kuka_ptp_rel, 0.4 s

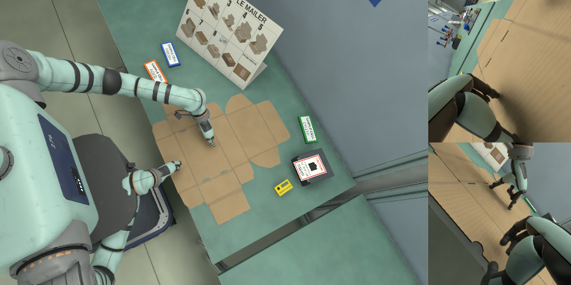R joints -11 8 -50 112 -15 -75 68, 284 -22 10, 18 2 -98, 98 10 18, 18, tips 14 18 90, 14 60 91, 5 36 63. L joints 34 18 -37 71 78 -66 -45, 477 46 12, 22 0 -98, -7 100 -2, 55, tips 12 9 104, 12 -81 106, 5 -37 54. Torso joints 391. Base. Camera 231 -233 971, 25 24 -94, 89 -44 12

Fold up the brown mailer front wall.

R: PTP_REL {A1 1.82, A2 -0.23, A3 1.16, A4 -2.75, A5 0.65, A6 1.68, A7 -0.03}
R: GRIP(17.7)
L: PTP_REL {A1 0.17, A2 -0.10, A3 0.02, A4 -0.32, A5 0.09, A6 0.00, A7 -0.12}
L: GRIP(40.3)
L: SET_thumb({thumb_x -0.7, thumb_y 4.2, thumb_z -0.5})
L: SET_index({index_x -0.6, index_y -4.7, index_z -1.0})
L: SET_middle({middle_x 0.0, middle_y 0.0, middle_z 3.2})
